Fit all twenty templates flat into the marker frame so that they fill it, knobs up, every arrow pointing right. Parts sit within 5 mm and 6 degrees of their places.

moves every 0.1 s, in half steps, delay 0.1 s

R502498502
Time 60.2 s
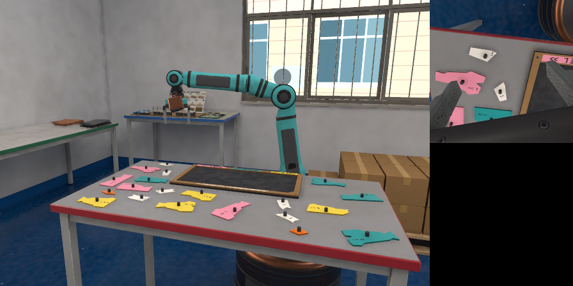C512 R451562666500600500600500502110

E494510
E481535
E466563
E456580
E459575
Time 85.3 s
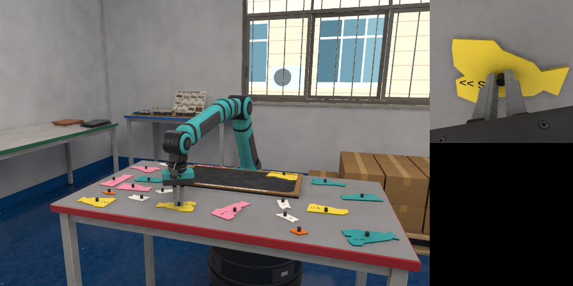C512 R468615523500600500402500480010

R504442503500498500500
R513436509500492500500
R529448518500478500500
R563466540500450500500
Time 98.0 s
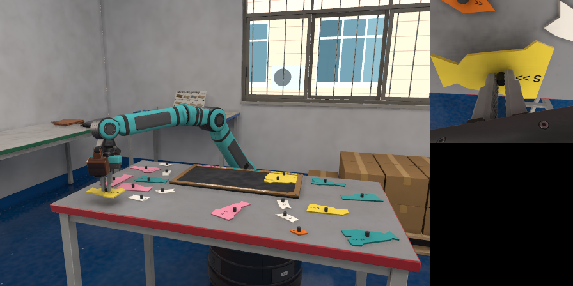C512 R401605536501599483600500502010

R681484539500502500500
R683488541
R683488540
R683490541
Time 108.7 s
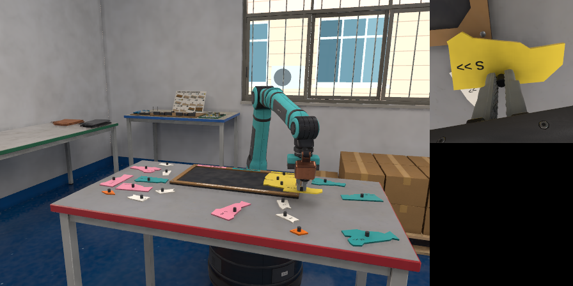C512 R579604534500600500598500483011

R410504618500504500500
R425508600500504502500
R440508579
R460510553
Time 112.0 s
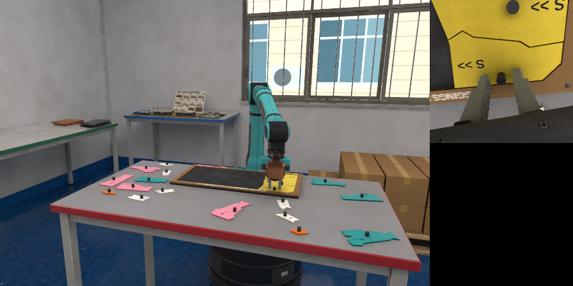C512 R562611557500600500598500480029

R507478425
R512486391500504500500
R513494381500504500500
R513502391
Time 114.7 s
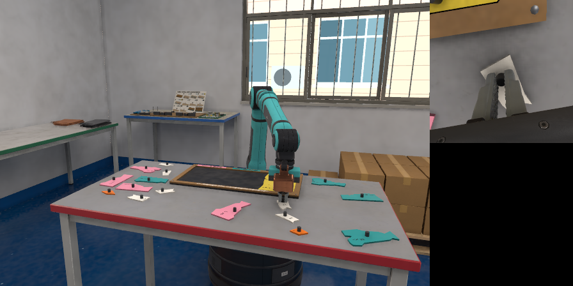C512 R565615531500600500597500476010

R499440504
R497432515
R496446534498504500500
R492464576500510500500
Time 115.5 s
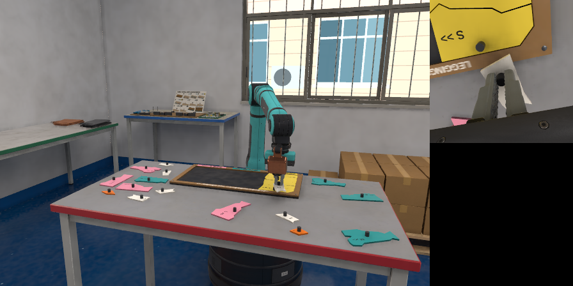C512 R563603550500600500595500468010

R484492684502526499500
R485498687502526499500
R484502685502526499500
R484506677501524502500
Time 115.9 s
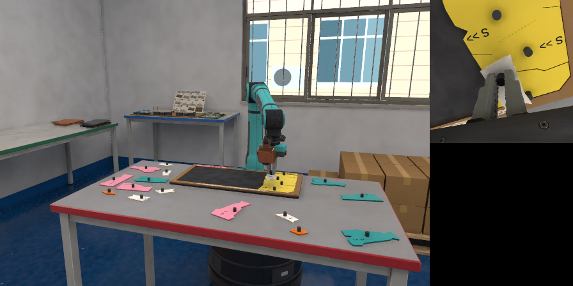C512 R561602579501600500589499454010

R486508664501522502500
R490512638501518502500
R493514610500514500500
R495514573502510499500
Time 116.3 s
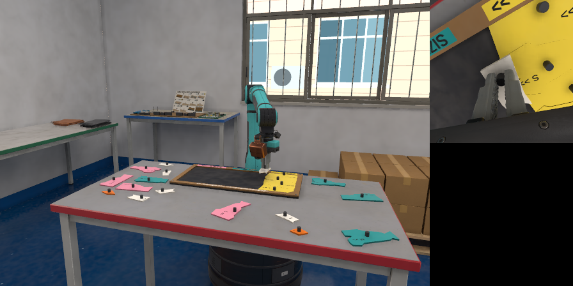C512 R559604605500600500583500444010

R497512546
R499508523
R500506510
hold
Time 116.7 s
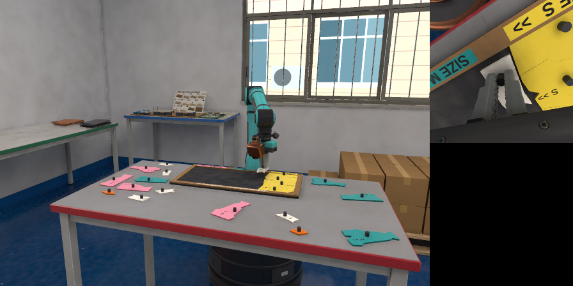C512 R558606612501600500581500441010

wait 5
R501500502
hold
hold
R501512502498502501500
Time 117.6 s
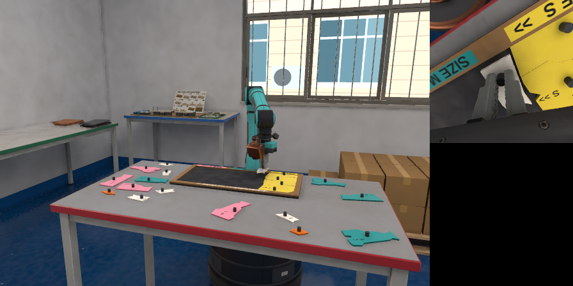C512 R558607612501600501581500441010

R501522502
R501528502
R501524502500500500500
R501518502
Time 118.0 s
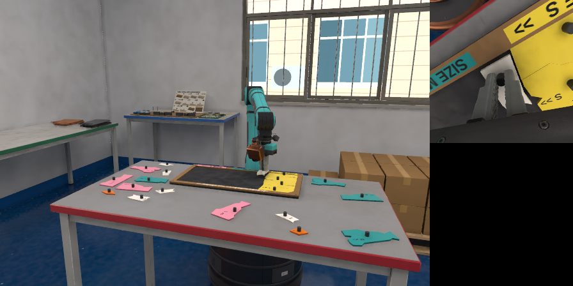C512 R558610612500600500581500441010

R502514503
R504508505
R506504505
hold
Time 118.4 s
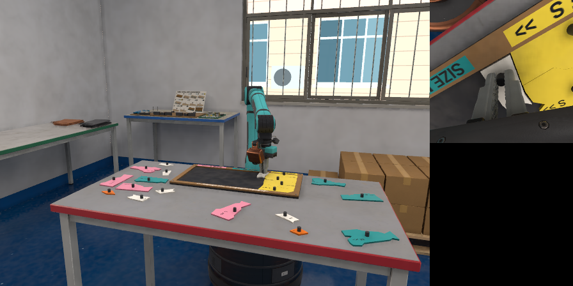C512 R559613612500600500581500441010

hold
hold
R501498504500500500518
hold
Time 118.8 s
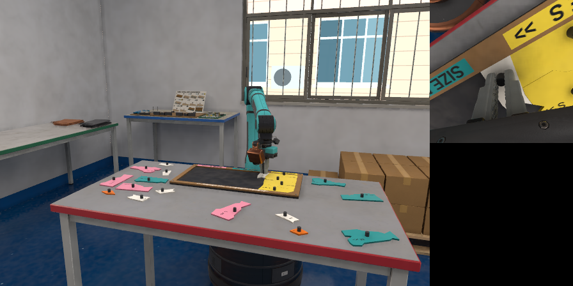C512 R559613612500600500581500441010

hold
R501498502
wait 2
R501478502
R500460500
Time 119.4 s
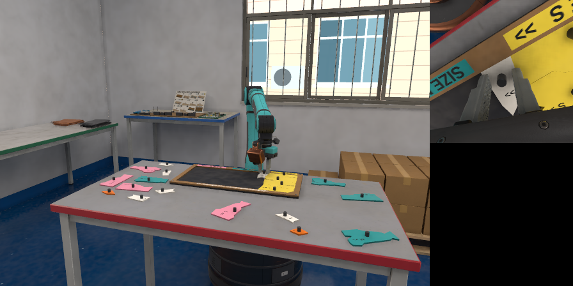C512 R559613613500600500581500441028

R502454489
R500462470
R504472428
R506476386
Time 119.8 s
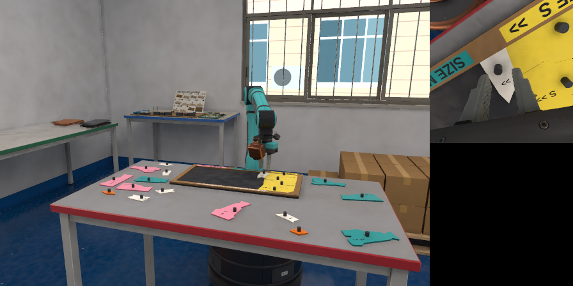C512 R559607610500600500581500441028

R507480351500502500500
R509482332
R507486324
R509488321
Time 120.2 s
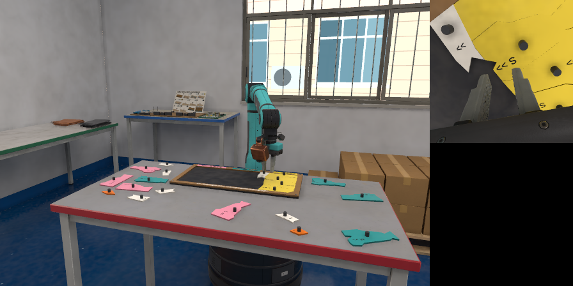C512 R560604587500600501580500440028

R509490321
R509492321497502500500
R508496320
R506498321
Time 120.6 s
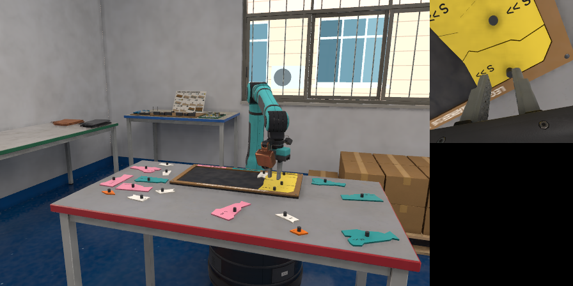C512 R562602558500600501580500440028

R507500320500502500500
R507500321
R507502321
R507504321
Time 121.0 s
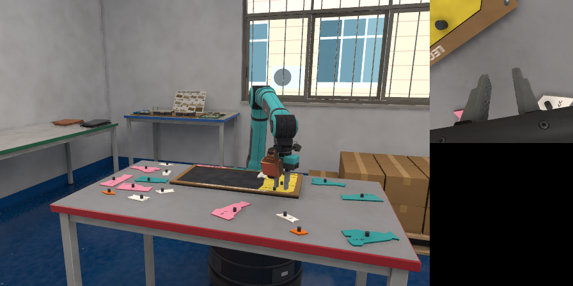C512 R563602528500600501579501439028

R506506321497502500500
R508508323
R506510331
R507510343
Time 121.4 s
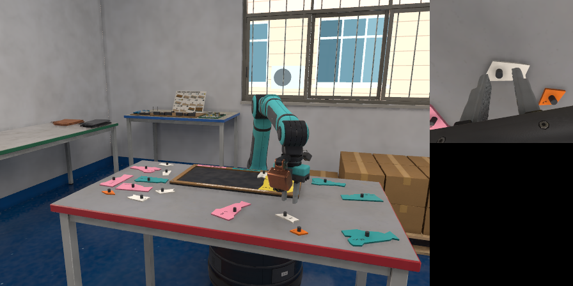C512 R564604499500600501579500439028

R505512369
R504512398
R503512432
R502508460
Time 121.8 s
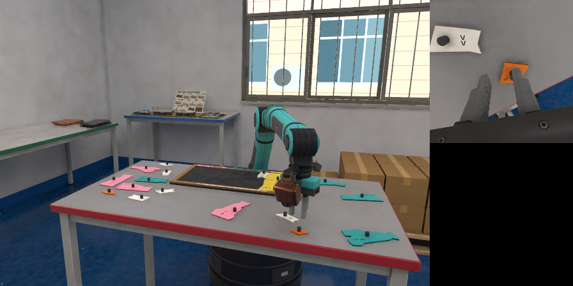C512 R565606478500600501579500438028

R501504482500502500500
hold
hold
hold
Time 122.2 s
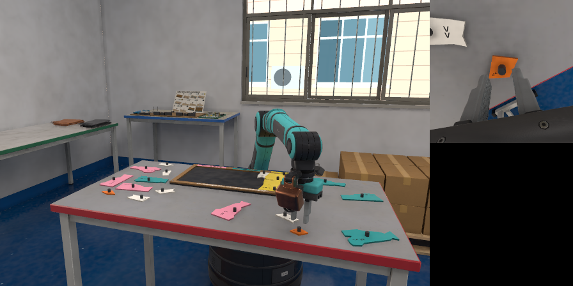C512 R565607474500600501578501438028

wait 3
R497496502
hold
hold
R497518502
R498536501
R498546501
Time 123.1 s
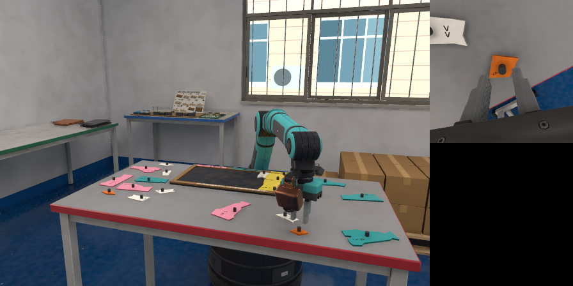C512 R565608474500600501578500438028

R498536501
R498522504
hold
hold
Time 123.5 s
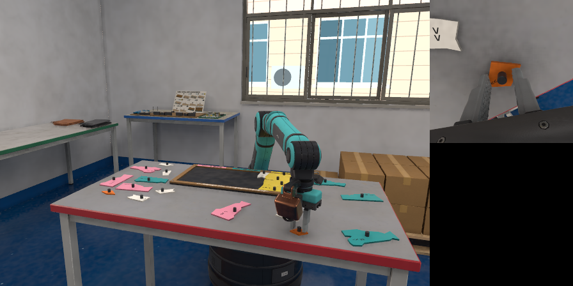C512 R565615474500600501578501438028

hold
hold
R500496503499500498472
hold
hold
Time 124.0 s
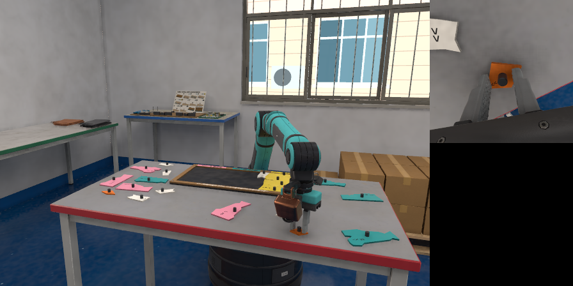C512 R565615474500600501578500438018

R498496501
hold
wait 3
R500468503
R499442506
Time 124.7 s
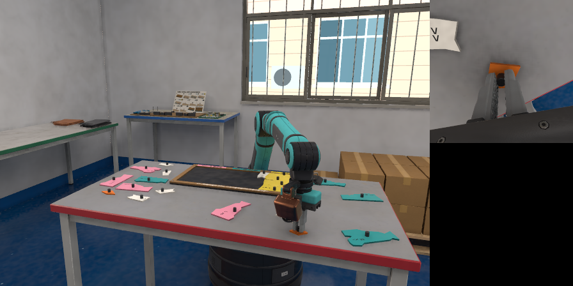C512 R565615474501600500578500438010

R498434514
R496448534
R492464573
R488472614
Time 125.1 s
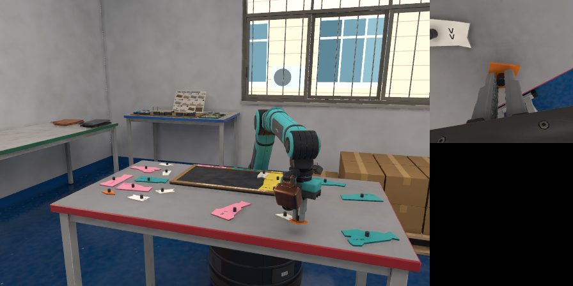C512 R565606477501600500578500438010

R484472651498502501500
R482476670
R482482676
R482486679
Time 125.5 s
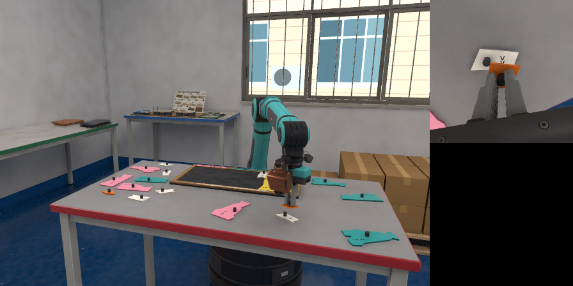C512 R563603500500600499578499437010

R481490680503502500500
R482492682
R481494680
R482496680500502500500
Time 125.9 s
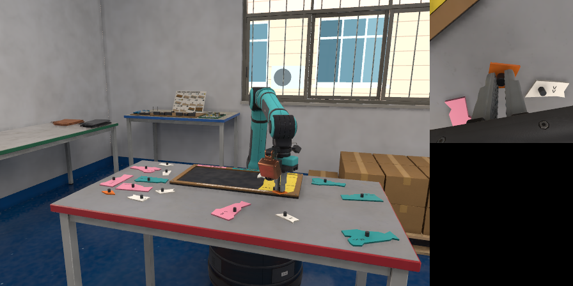C512 R560602528500600500577500436010

R483498680
R483500680500502500500
R482504682
R483506679
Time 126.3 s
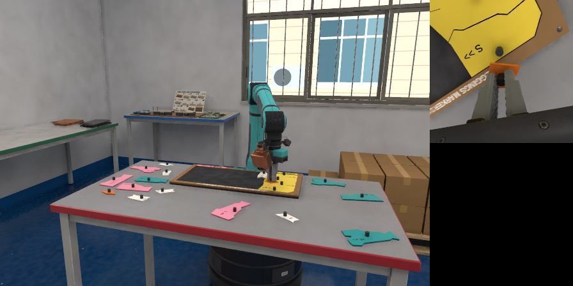C512 R557602557500600499577500436010

R482508672503502500500
R484510658
R489512632
R492514604
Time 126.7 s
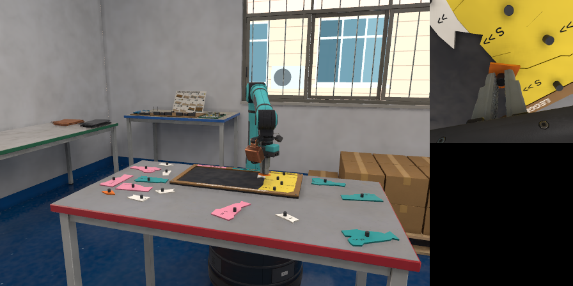C512 R554603584500600500576500435010

R494514570
R495512544500502500500
R497510521
R499508511
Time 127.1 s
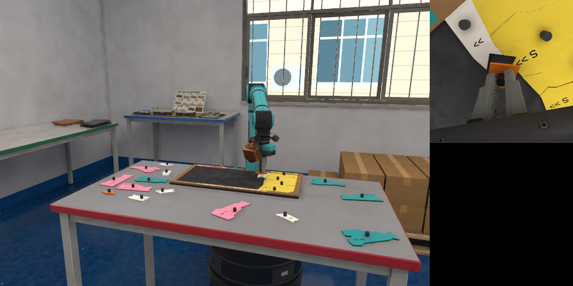C512 R553606595500600500576500435010

hold
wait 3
R500498500
hold
R502500499
